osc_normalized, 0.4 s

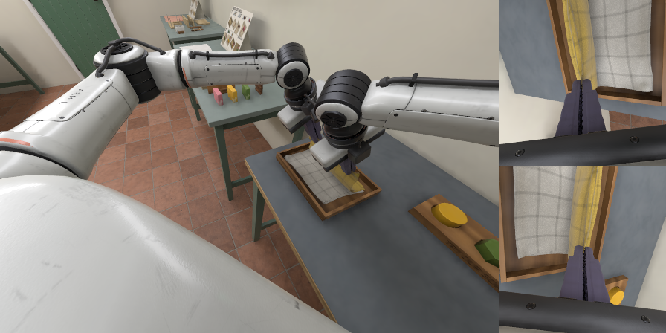R 511 -54 102, 42 -33 -84, 66 -52 54, 2. L 594 53 102, 42 -33 -84, -66 52 -54, 2. Base. Camera 138 37 443, 56 31 -76, 48 -88 0

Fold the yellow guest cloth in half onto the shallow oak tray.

[-0.075, 0.055, -0.100, -0.013, -0.021, 0.026, 1.00, -0.080, 0.061, -0.107, -0.012, -0.024, 0.020, 1.00, 0.000, 0.000, 0.000]
